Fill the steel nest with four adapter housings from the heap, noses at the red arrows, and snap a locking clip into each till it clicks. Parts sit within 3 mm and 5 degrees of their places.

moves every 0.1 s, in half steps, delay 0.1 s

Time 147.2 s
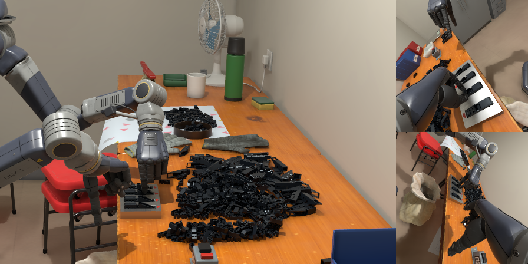C516 R458627561525597507529486595072t515488623i516605624m506543574r491540567l479539559e377621531 L471641625501600499487502599000t515463625i516442625m507456568r490458560l478460554e408622684

L498498501495498499500
hold
hold
hold
hold
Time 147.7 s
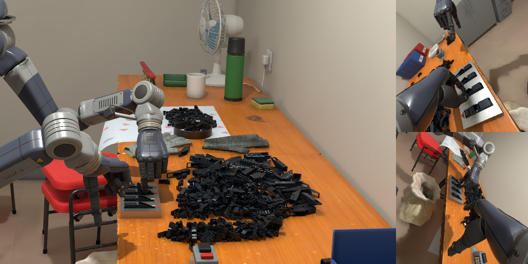C516 R458627561525597507529486595072t515488623i516605624m506543574r491540567l479539559e377621531 L471641625502600495486505599000t515463625i516442625m507456568r490458560l478460554e407622684

hold
hold
Lt500497499i500502499
Lt500501500i500499500
Lt500502500i500498500
Lt500503500i500497500
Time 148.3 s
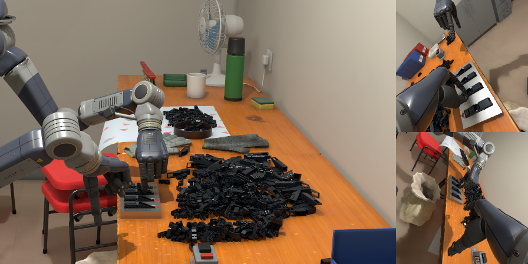C516 R458627561525597506529486595072t515488623i516605624m506543574r491540567l479539559e377621531 L471641625502600495486505599000t515464625i516441625m507456568r490458560l478460554e407622684

Lt500504500i499496500
Lt500505500m500500501r500500501l500500501
Lm500500502r500501503l500500502
Lt500502500m500499503r500501504
L497496502m499499503r500501504l500500502
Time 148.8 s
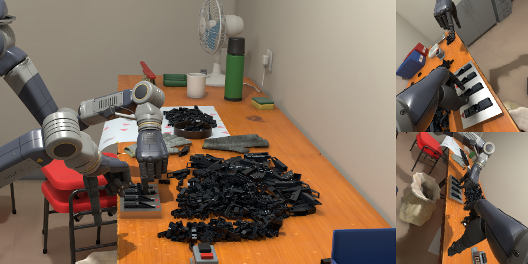C516 R458627561525597506529486595072t515488623i516605624m506543574r491540567l479539559e377621531 L471641625502600495486505599008t515470625i515437625m507456569r490459562l478460556e407622684

L497492502m499500502r500501503
L500490507505502501500m500500502r500500502l500500502
L502492515514502503500m500500502l501501503
L502496518519504505500m500500502r500500501
L502498518520504502500l501500501
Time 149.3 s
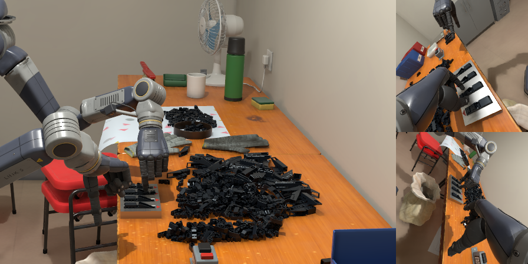C516 R458627561525597506529486595072t515488623i516605624m506543574r491540567l479539559e377621531 L471639627500600502487498599009t515470625i515437625m506456573r490460565l478460559e411619684

L502500515514502501500m500501501l500500501
L500500507
Lm500500501l500501500
hold
L498498501
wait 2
L505500501
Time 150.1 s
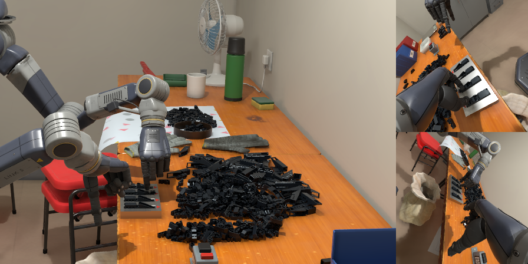C516 R458627561525597506529486595072t515488623i516605624m506543574r491540567l479539559e377621531 L472639630499599510488490599009t515470625i515437625m506456574r490460566l479461560e412618684

L515500502
L527498502
L532498502
L524502501
L513508502
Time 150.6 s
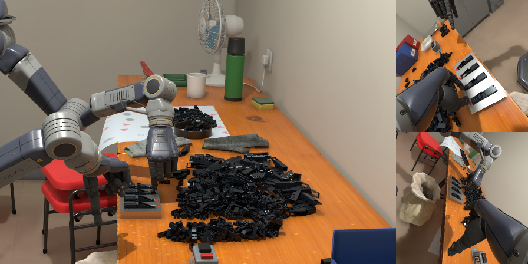C516 R458627561525597506529486595072t515488623i516605624m506543574r491540567l479539559e377621531 L477640630499599510488489599009t515470625i515437625m506456574r490460566l479461560e416615683

L501510502500500500500
L494506501
L491504501
hold
L494500501
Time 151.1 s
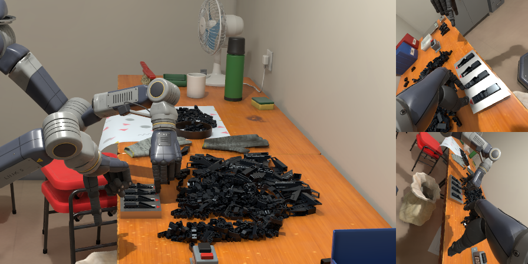C516 R458627561525597506529486595072t515488623i516605624m506543574r491540567l479539559e377621531 L478642630499599511489489599009t515470625i515437625m506456574r490460566l479461560e416614683

L491500501
L491500501
L494500501
hold
L497500502
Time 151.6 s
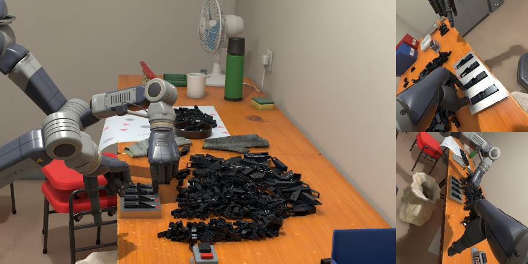C516 R458627561525597507529486595072t515488623i516605624m506543574r491540567l479539559e377621531 L477642630499599510488489599009t515470625i515437625m506456574r490460566l479461560e415615683

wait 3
L496500500
L494500501
L494500501
hold
L497500502
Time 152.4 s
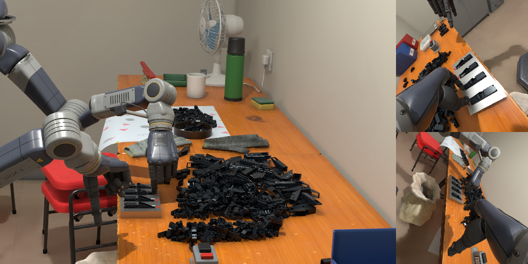C516 R458627561525597507529486595072t515488623i516605624m506543574r491540567l479539559e377621531 L476642630499599510488489599008t515470625i515437625m506456574r490460566l479461560e415616683

L497498502
L497494502
L496492500
L487490498
L480490498
L476492499
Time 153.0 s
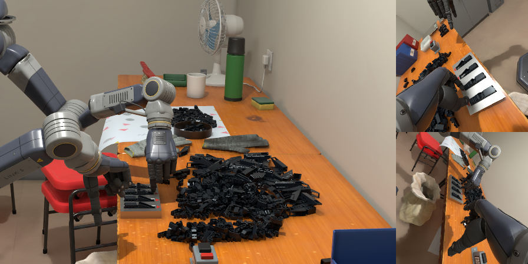C516 R458627561525597506529486595072t515488623i516605624m506543574r491540567l479539559e377621531 L475640630499599510488490599009t515470625i515436626m506456574r490460566l479461560e414617683

L475496497
L480498498
L487500498
hold
hold
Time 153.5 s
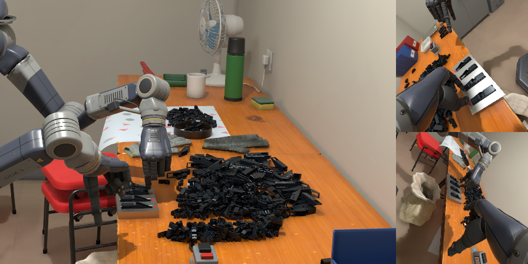C516 R458627561525597506529486595072t515488623i516605624m506543574r491540567l479539559e377622531 L472639629499599511488489599009t515470625i515436625m506456574r490460566l479461560e413618683

hold
L493502500
L495506499
L496508500i500501500
L496508500
L496506500
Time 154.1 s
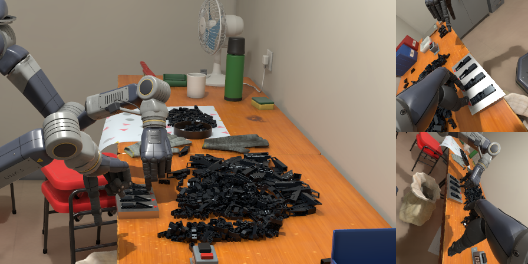C516 R458627561525597506529486595072t515488623i516605624m506543574r491540567l479539559e377622531 L473640629499599511488489599009t515470625i515437626m506456574r490460566l479461560e413618683

L496506500
L498504501
L501502502
L504498502
L507498503
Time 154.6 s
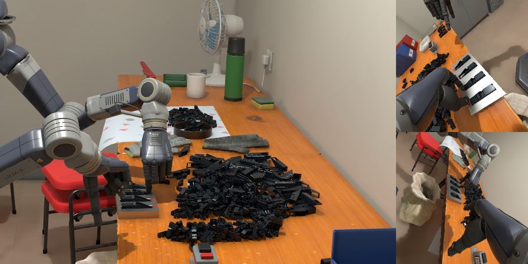C516 R458627561525597506529486595072t515488623i516605624m506543574r491540567l479539559e377622531 L473642629499599511488489599008t515470625i515437626m506456574r490460566l479461560e413617683

L507494503
L501492502i500499500
L496490500
L491488501
L483490499
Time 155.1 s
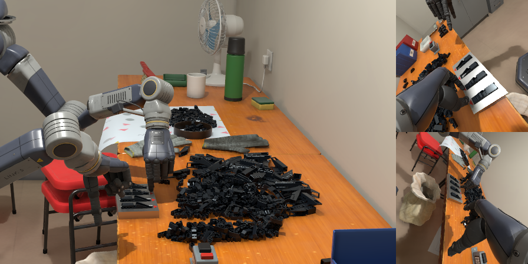C516 R458627561525597506529486595072t515488623i516605624m506543574r491540567l479539559e377621531 L474640629499599511488489599009t515470625i515437626m506456574r490460566l479461560e414617683

L476496499
L476500499
L478500499
hold
hold
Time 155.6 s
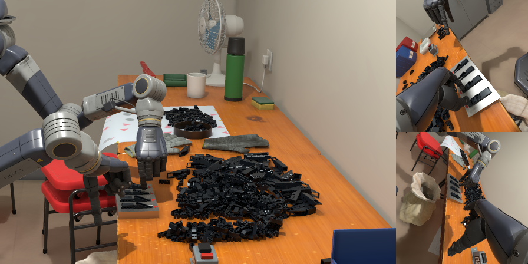C516 R458627561525597507529486595072t515488623i516605624m506543574r491540567l479539559e377621531 L469639629499599511488489599009t515470625i515437626m506456574r490460566l479461560e411619683

hold
hold
hold
L496504500
L497508499
L497512499
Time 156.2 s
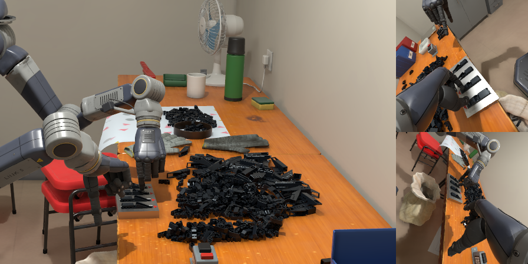C516 R458627561525597506529486595072t515488623i516605624m506543574r491540567l479539559e377621531 L469640628499599510488490599008t515470625i515438625m506456574r490460566l479461560e411620683

L498516501
L498520504
L496522505
L494522506i499495502
L494524506i499494502
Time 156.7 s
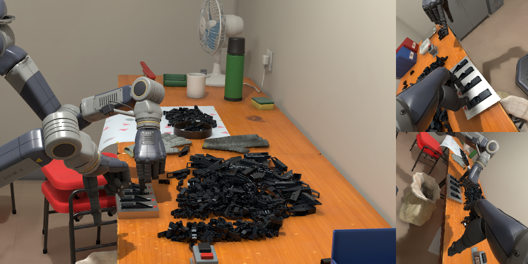C516 R458627560525597507529486595072t515488623i516605624m506543574r491540567l479539559e377621531 L469641628500600509488491599007t515470625i516441624m506456574r490460566l479461560e410620683

Li499493502
L494522506i499491503
L495512508
L495502508i498489503
L496492505i498489502
L497482502
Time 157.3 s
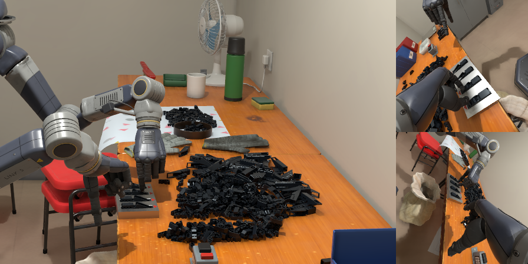C516 R458627561525597507529486595072t515488623i516605624m506543574r491540567l479539559e377622531 L469640629499600510488490599008t515470625i515437626m506456574r490460566l479461560e410620684

L497480499
L498482501i501504499
L497490502i501506499
hold
hold
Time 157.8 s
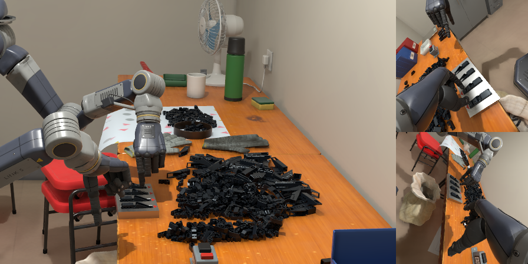C516 R458627561525597506529486595072t515488623i516605624m506543574r491540567l479539559e377621531 L468637629499599510488489599009t515470625i515435626m506456574r490460566l479461560e412618683

hold
hold
R506500510500508500500t500508501i500492501 L491496515499496498500
R519502523499516503500t500512501i500489501 L478492532497492495500
R537506545500530504500t500512501i500488501 L463486555492484491500
R556508564501542506500t500512500i500487500 L451482572490476487500
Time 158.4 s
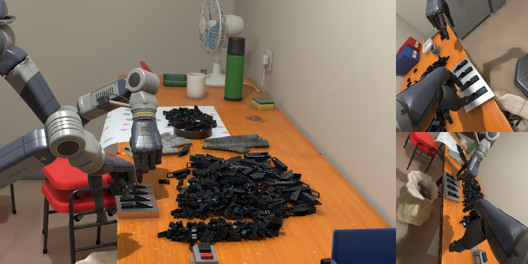C516 R462628565524597503542487590055t515499624i516594625m506543574r491540567l479539559e379623533 L464635635502600508482493598009t515470625i515436626m506456574r490460566l479461560e406623687

R562510575501550506500t500513500i500486500 L439482584491474485500
R565510580501554506500t500513500i500487500 L434484587491472485500
R571510581502554508500t500513500i500487500 L431482587491472485500
R573510582504554507500t500511500i500488500 L433480586492472484500
R572508580505556504500t500509500i500488500 L437482585494472483500
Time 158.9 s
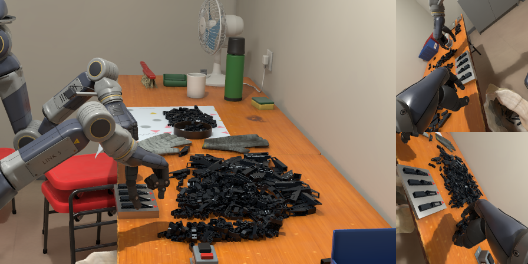C516 R481631586515599496580490560026t515517624i516574625m506543574r491540567l479539559e397623539 L448630657517599501456507590009t515470625i515436626m506456574r490460566l479461560e380635690

R570508577505556504500t500509500i500489500 L441486580495476484500
R571510574505556504500t500509500i499496500e589476546 L453490561498482489500
R571512574507556503500t500509500i500495500e588470556 L469492538500488493500
R573512573507556503500t500502499i500496499r499500499e587468569 L485496518501494497500
R574512574505554501500t500505498i501490498m500500498r499500497l500500499e582464581 L494500506
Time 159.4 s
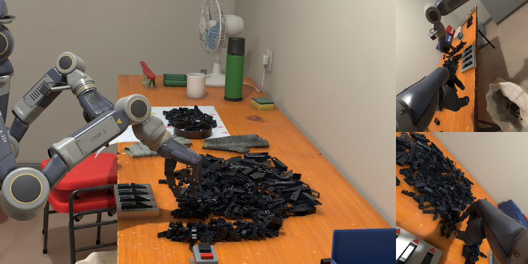C516 R498634605508600495598493517010t515529624i515565626m506543574r491540567l479539559e416618549 L438627671527596501444514582009t515470625i515436626m506456574r490460566l479461560e365638685

R570512572507552500500t500501500i500499500m500501500r500500499l500499500e571460585
R561512566507548500500t500506499i500496499m500500499r500500499l500500499e558460584
R544512548506536499500t501509498i501494498m500500497r500501498l500500498
R525508529503522498500t500499500i500501500m500500501r500500501l500500501
R512504512502512499500t500501500i500498500m500500501r500500501l500500501
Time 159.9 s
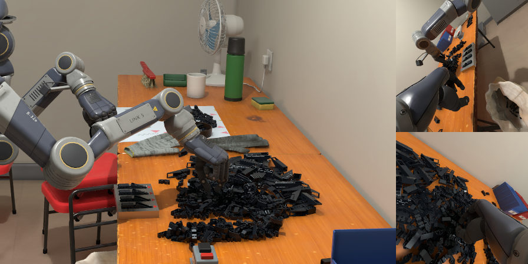C516 R514638622505600499597495475000t516536622i517556623m506543571r490540564l479539558e434607572 L438627672526597502444514582009t515470625i515436626m506456574r490460566l479461560e364638685

Rt499495502i499507502m500500503r500500502
Rt500501500i499500500m500500501
Rt499498501i499504501
Rt500499501
Rt500498501
hold
Ri500501500
hold
R501504497
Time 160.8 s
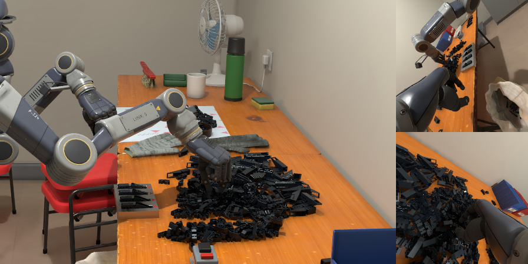C516 R515638622505600499596495473006t515531625i516562625m506543574r490540566l478539559e435607573 L438627671526597502444514582009t515470625i515436626m506456574r490460566l479461560e364638685

R502510496501500502500
R501516495
R500518496
R501518497
R500514500
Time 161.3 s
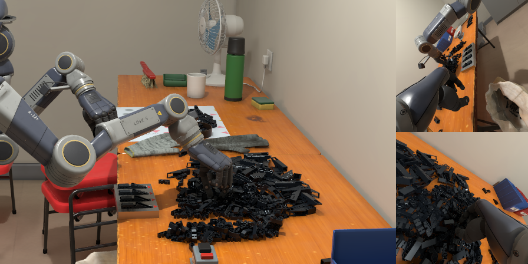C516 R516643622504600499596496473006t515531625i516562625m506543574r490540566l478539559e434608573 L438627671526597502444514582009t515470625i515436626m506456574r490460566l479461560e364638685

hold
R497502499
hold
hold
Rt500501500i500499500
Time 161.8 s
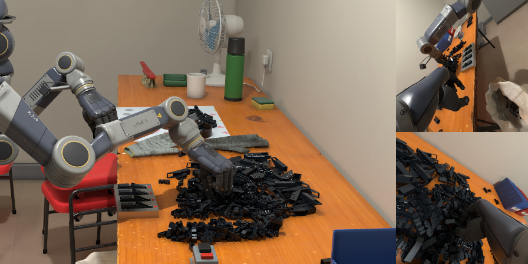C516 R516643622504600499596496473005t515533624i516562625m506543574r490540566l478539559e434608573 L438627671526597502444514582009t515470625i515436626m506456574r490460566l479461560e364638685

Rt499504500i500496500
hold
Rt499503500i500496500
Rt500501499i500498499
Rt501504499i501496499m500500497r500500498l501500498
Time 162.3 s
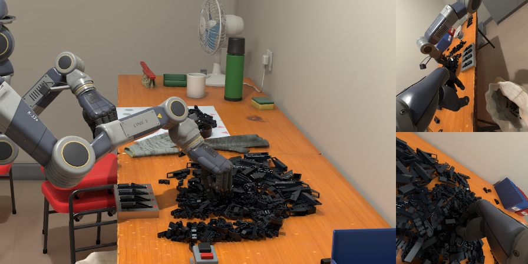C516 R516644622504600499596496473000t515536624i516558625m506543574r490540566l478539559e434608573 L438627671526597502444514582009t515470625i515436626m506456574r490460566l479461560e364638685

Rr500500497
R497496499t501505499i501496499m500500497l501500497
R497492499m500500497r500500497
R500484500m500500497l500501498
R500474500r500501498
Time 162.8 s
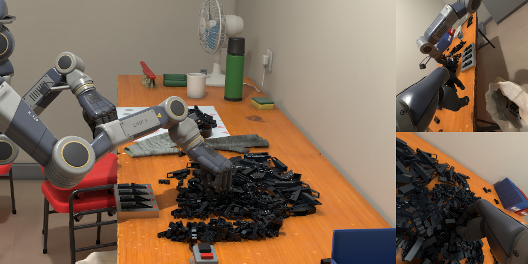C516 R516642621504600499596496473000t515536624i516558625m506544569r490540562l479540556e434608573 L438627671526597502444514582009t515470625i515436626m506456574r490460566l479461560e364638685

R498472501i500497499
R498478501
R499486498
hold
hold
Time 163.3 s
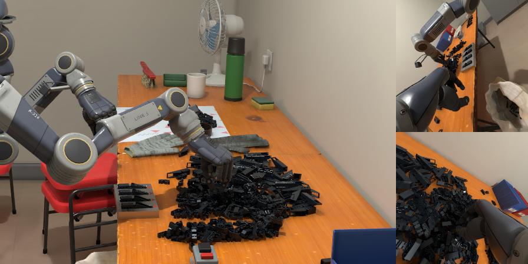C516 R516638622504600499596496473000t515536624i516558625m506544569r490541561l479540555e435606573 L438627671526597502444514582009t515470625i515436626m506456574r490460566l479461560e364638685

hold
R490496499501492502500
R482494497502480503500
R471490494505464504500e481516458
R458490493507450503500e474520446
R453490492508440505500
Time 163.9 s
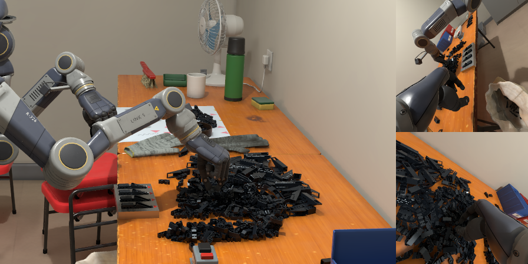C516 R511636621502600502600498493000t515536624i516558625m506544569r490541561l479540555e431610565 L438627672526597502444514582009t515470625i515436626m506456574r490460566l479461560e364638685

R450494491507436507500
R451496493507436507500
R452498494506436510500
R451498493505436511500
R451498493504436510500i501496499m500500499
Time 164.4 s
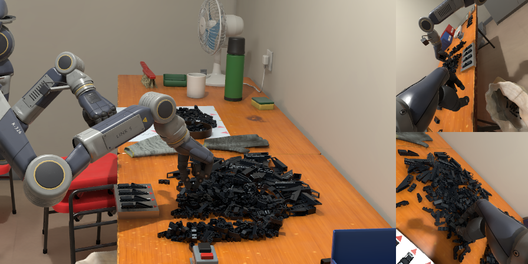C516 R499635619493600506589503545000t515536624i516558625m506544569r490541561l479540555e425613556 L438627671526597502444514582009t515470625i515436626m506456574r490460566l479461560e364638685

R451498493504436510500r500500499l500500499
R453498492502436511500e511482487
R451498493500436512500e516478492
R451500493497436511500e518478498
R449504494497436511500e519480505
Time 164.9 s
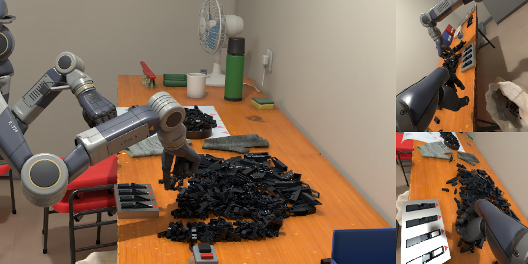C516 R484635616481598499542509590000t515536624i516558625m506544568r490541560l478540554e427609552 L438627671526597502444514582009t515470625i515436626m506456574r490460566l479461560e364638685

R449508494496436509500e519482507
R453510496496440509500
R460512499495448508500
R471510499496462505500
R482506497498478504500
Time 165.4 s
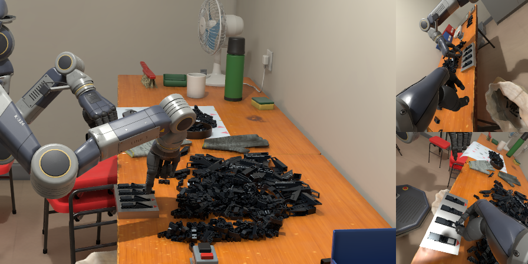C516 R472638615479596484488513598000t515536624i516558625m506544568r490541560l478540554e431606555 L438627671526597502444514582009t515470625i515436626m506456574r490460566l479461560e364638685

R490504499498490501500
hold
R498498501500500500500
hold
hold
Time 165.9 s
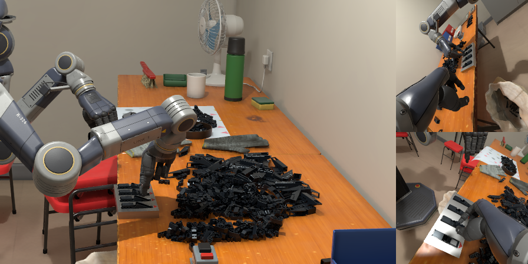C516 R471639614479596482481514597000t515536624i516558625m506544568r490541560l478540554e431606555 L438627671526597502444514582009t515470625i515436626m506456574r490460566l479461560e364638685

hold
R497500499
Rt502504499i500496499l500500501
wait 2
R500502500500502500500
R500506500502502499500
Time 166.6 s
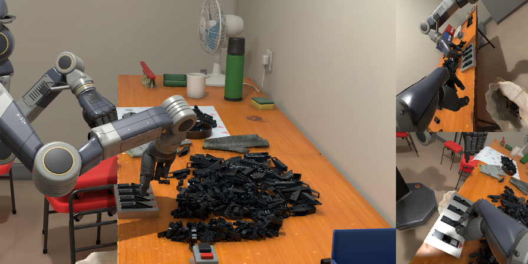C516 R471639614479596482482514597000t516536624i516558625m506544568r490541560l478540555e431606555 L438627671526597502444514582009t515470625i515436626m506456574r490460566l479461560e364638685

R498508501502502499500
R497506499
R497504499503500501500
R498502501507500500500
R497502499515500502500
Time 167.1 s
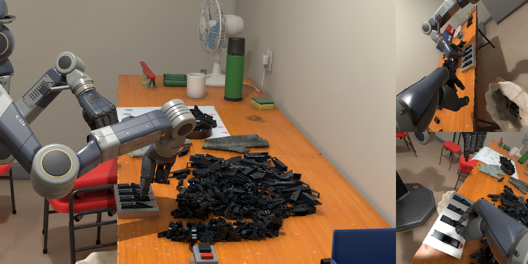C516 R471641614479597485483511598000t516536624i516558625m506544568r490541560l478540555e429608555 L438627671526597502444514582009t515470625i515436626m506456574r490460566l479461560e364638685

R497502495520500502500
R499500494515500502500
R500498496511500503500
Rt499504499
hold
